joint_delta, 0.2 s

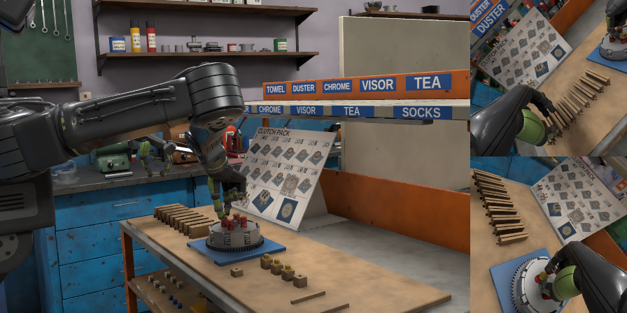R joints 105 30 -113 106 66 -45 56, 501 -31 106, 1 0 -100, 83 56 1, 8, tips 15 30 125, 16 63 125, 7 44 74, -10 40 66, -22 39 60. L joints 94 76 -86 122 76 -65 35, 448 283 171, -2 -1 -100, -97 25 2, 21, tips 15 -29 125, 24 -65 126, 6 -64 125, -10 -41 66, -21 -39 59. Torso joints 430. Base. Camera -30 -1052 398, 48 87 -14, 87 -49 -5

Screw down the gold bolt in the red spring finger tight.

R499499500498501500498501t500500500i500500500m500500499r500500499l500500500 Lt500500500i500501500m500500500r500500500l500500500 B500500500
